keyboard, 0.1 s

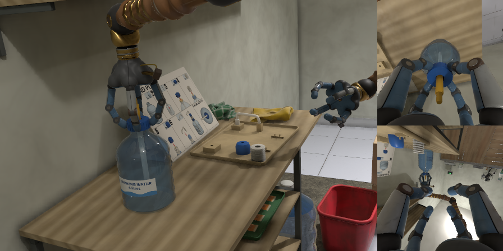R 418 451 1397, -77 -3 -63, 51 -62 -59, 60, tips 0 -40 179, 40 0 179, 0 39 179, -40 0 179. L -180 356 1127, 0 100 0, 3 0 -100, 58, tips 0 38 178, 39 1 178, 0 -39 178, -39 0 179. Camera 615, -3 32 95, 99 10 0

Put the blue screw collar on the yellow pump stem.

R> x1 L> e6 x15
